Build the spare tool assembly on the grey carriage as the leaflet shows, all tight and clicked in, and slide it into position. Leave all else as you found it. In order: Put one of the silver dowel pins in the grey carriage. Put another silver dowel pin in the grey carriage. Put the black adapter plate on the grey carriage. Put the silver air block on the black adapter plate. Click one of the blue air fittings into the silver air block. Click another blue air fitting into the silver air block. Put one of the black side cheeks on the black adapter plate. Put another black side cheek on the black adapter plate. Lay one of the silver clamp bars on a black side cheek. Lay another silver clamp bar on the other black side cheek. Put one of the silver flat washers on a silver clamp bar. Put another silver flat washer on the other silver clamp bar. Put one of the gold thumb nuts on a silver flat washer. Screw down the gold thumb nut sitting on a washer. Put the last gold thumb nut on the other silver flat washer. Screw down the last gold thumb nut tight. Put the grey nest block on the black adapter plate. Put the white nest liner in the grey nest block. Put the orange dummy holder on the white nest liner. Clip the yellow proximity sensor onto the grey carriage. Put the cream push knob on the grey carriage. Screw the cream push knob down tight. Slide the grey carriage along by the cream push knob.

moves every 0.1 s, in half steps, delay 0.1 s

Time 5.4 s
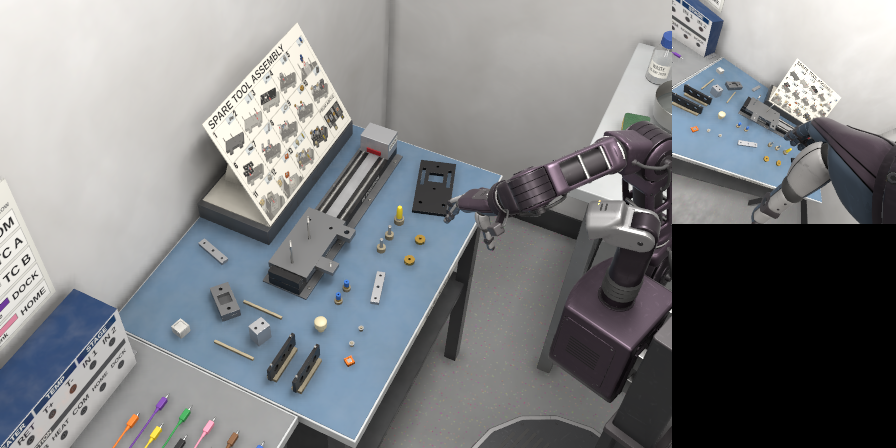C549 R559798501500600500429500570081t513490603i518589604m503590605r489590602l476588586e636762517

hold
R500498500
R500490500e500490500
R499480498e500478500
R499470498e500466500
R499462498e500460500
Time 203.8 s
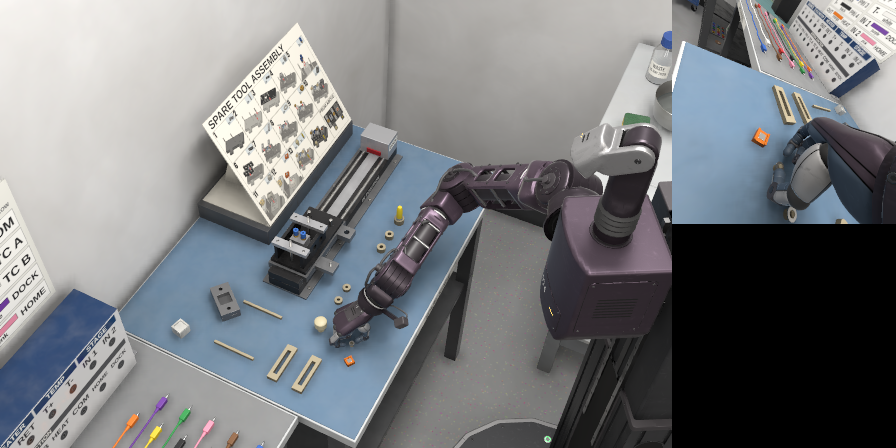C549 R503885496500600500404500471010t514523591i514555592m506536562r492533556l482532550e565826555

hold
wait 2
Rt500504500i500495500
hold
Rt500504500i501495500
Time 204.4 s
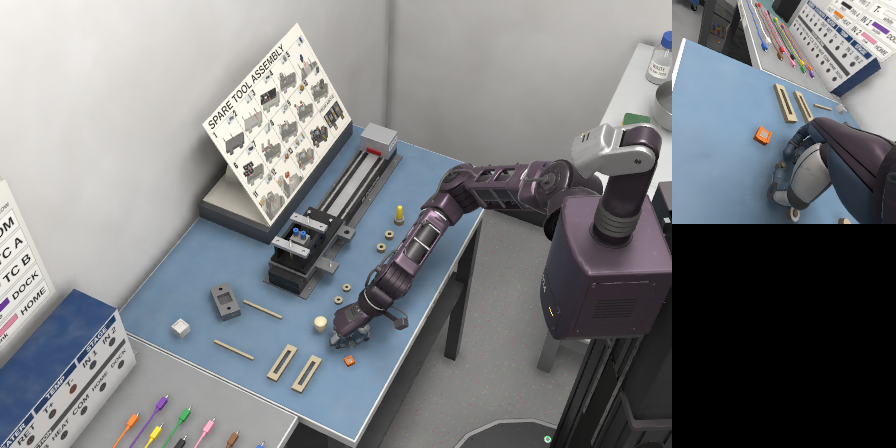C549 R503885496500600500404500471007t514525591i515553592m506536562r492533556l482532550e565826555

Ri501495500
Rt500497500i501495500
Ri500495500
Rt500499499i500499499
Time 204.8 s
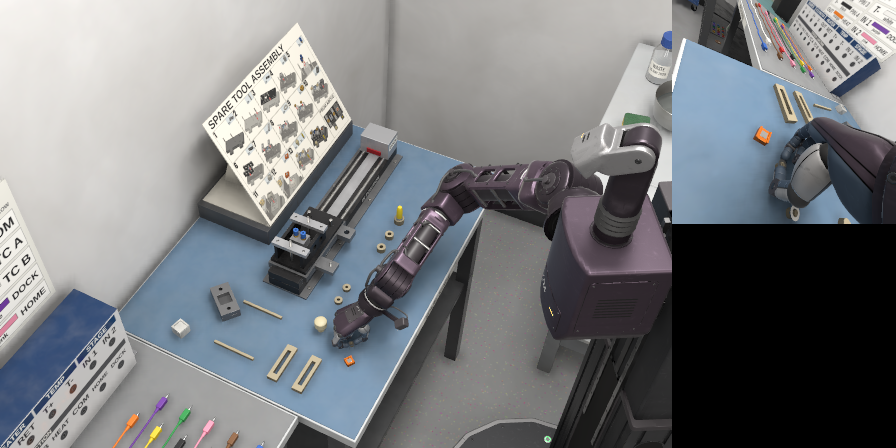C549 R503885496500600500404500471004t514525591i516547592m506536562r492533556l482532550e565826555

Rt500503498i500499498m500500499r500501498l500501499
R501498497m500500498r500500498l501501498
R501494497i500498499m500500497r500500497
R501488497t500502500l500500498e494488507
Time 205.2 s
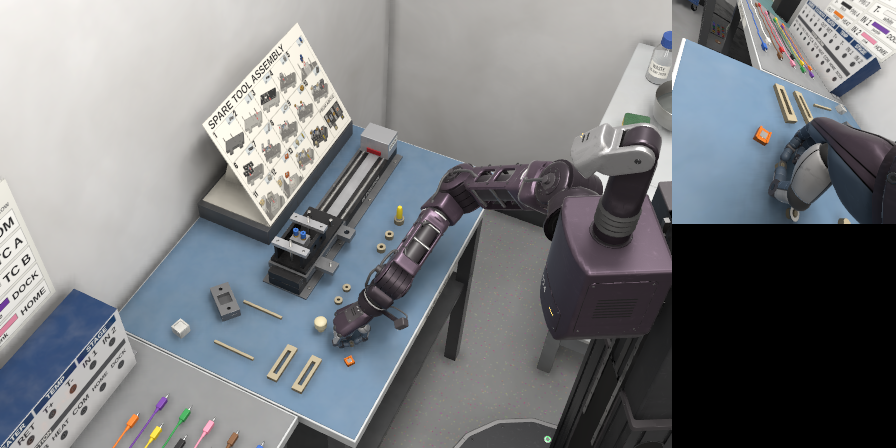C549 R503885496500600500404500471002t514526589i516546590m506536561r492534554l482533549e565826555

R502484499m500500498r500500498
R502480499i500498500r500501498
R501476497t500502500m500500499l500501499
R499480498t500503499i500498499
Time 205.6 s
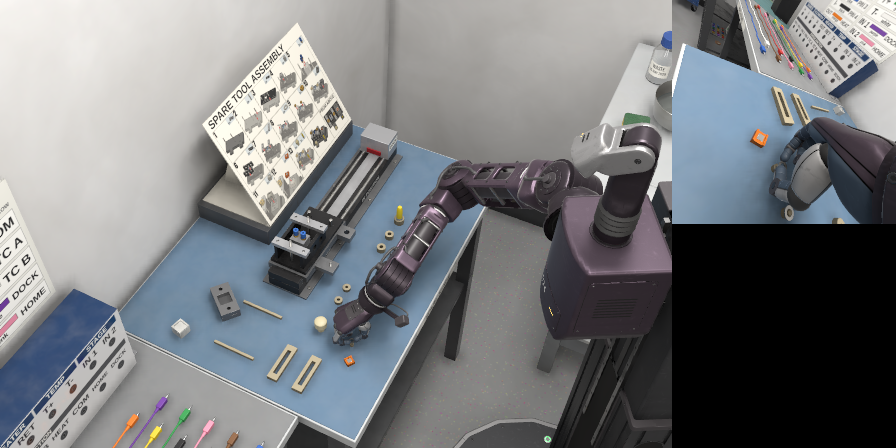C549 R503882496500600500404500471002t514527590i516546591m506536558r492534552l482533547e564824557

R499488498
Ri501497499
hold
R502500499
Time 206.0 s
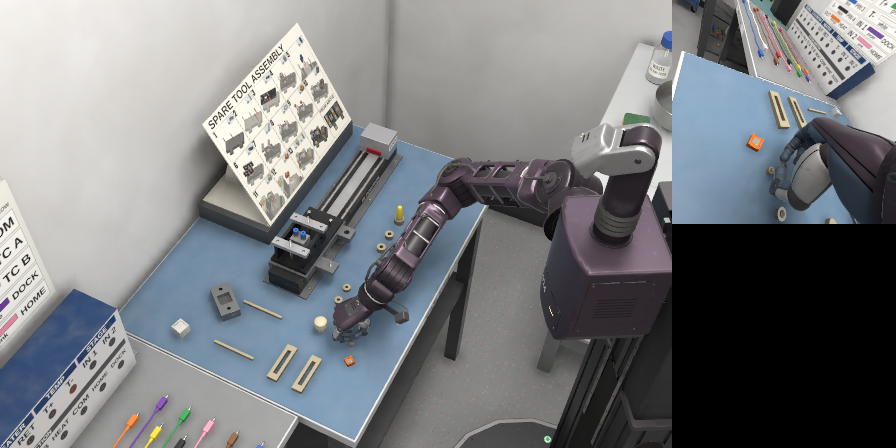C549 R503880496500600500404500471002t514527590i516546591m506536558r492534551l482534546e564823557

R501498502
R489486515
R473470535
R458454558
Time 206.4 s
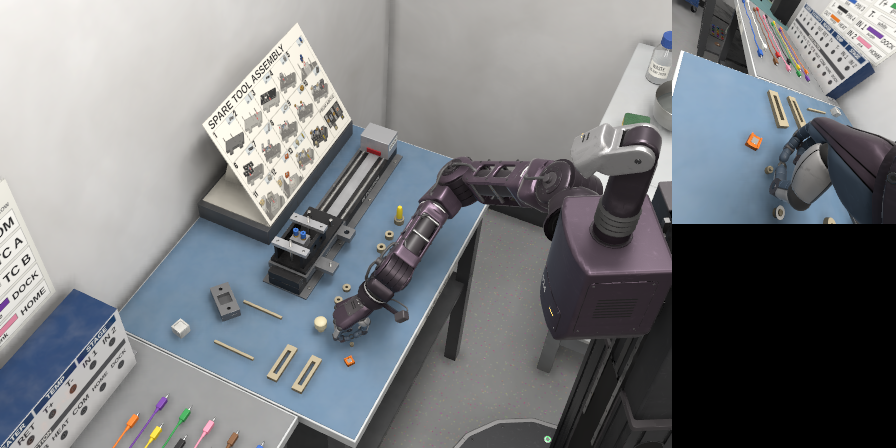C549 R500877499500600500404500471001t514527590i516545592m506536558r492534551l482534546e563821559

R449446572
R441436584
R436430588
R437428590
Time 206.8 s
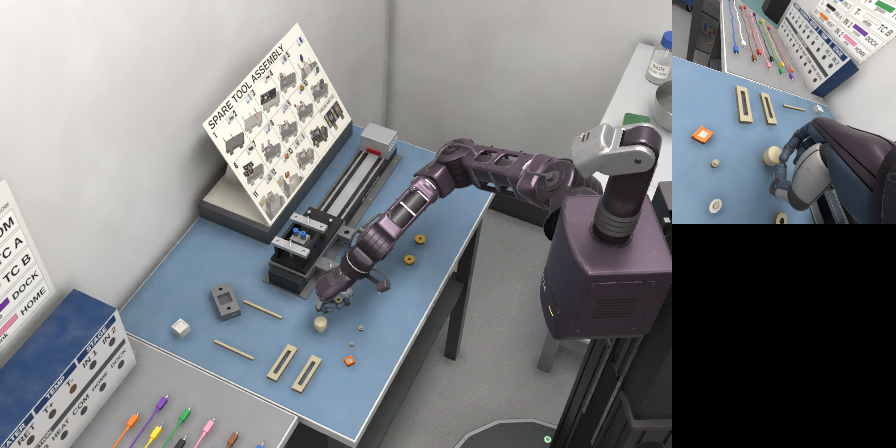C549 R489865515500600500404500471001t514527590i516545592m506536558r492534551l482534546e562811565

R438430587
R442436581t502504499m500500499
R445444574500500500500r500500499
R453460566l501500499
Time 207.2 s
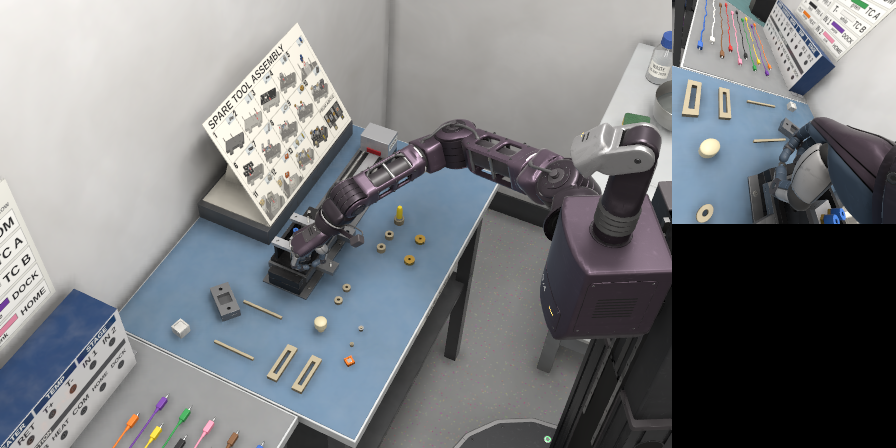C549 R478854531500600500404500471001t515527591i516545592m506536557r492534551l482534546e559803567

R460476557
R473498541
R484518524
R493518509
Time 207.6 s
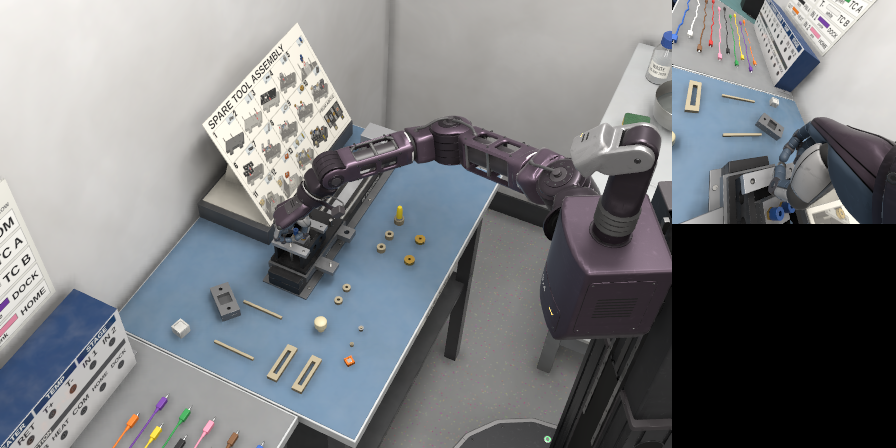C549 R471851541500600500404500471001t515527591i516545592m506536557r492534550l482534545e557802565

hold
hold
hold
hold
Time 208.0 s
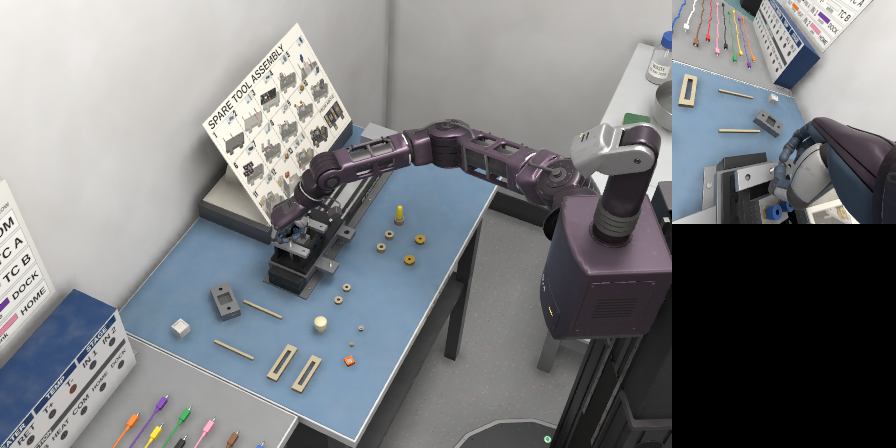C549 R470852542500600500404500471001t515527591i516545592m506536557r492534550l482534545e556802565

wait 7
R499502498
R499504498
R501504497
R502504499
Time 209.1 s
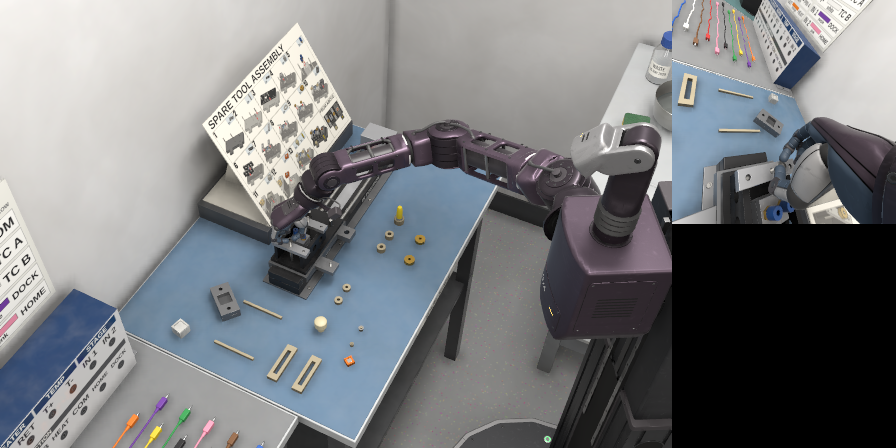C549 R470853542500600500404500471001t515527591i516545592m506536557r492534550l482534545e556803564

R503502501
hold
R501500497
hold
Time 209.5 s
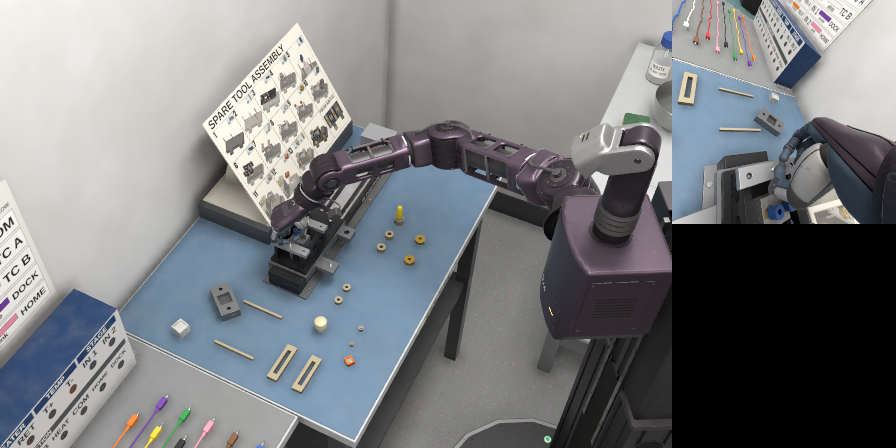C549 R470854542500600500404500471001t515527591i516545592m506536557r492534550l482534545e556803564

R502500495
hold
R504500499
R502504499
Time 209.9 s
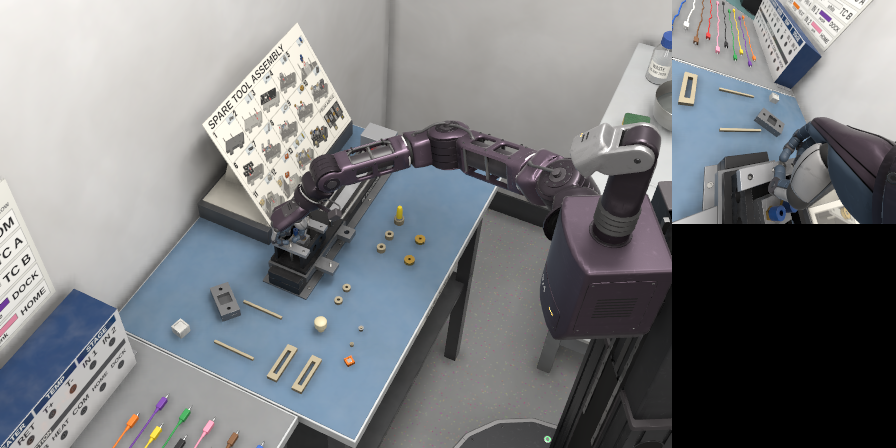C549 R470854542500600500404500471001t515527591i516545592m506536557r492534550l482534545e556803564

R502506499
R501508497
R501508497
R501508497
